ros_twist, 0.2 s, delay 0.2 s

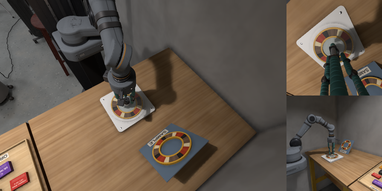R 505 35 67, 0 0 -100, -13 99 0, 41. Base. Camera 786 -79 681, -37 28 -89, 57 82 2

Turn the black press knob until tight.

twist: {linear: {x: 0.000, y: 0.000, z: 0.000}, angular: {x: 0.00, y: 0.00, z: 2.05}}
gripper: {position: 0.041}
cmd_vel: {linear: {x: 0.000, y: 0.000}, angular: {z: 0.00}}
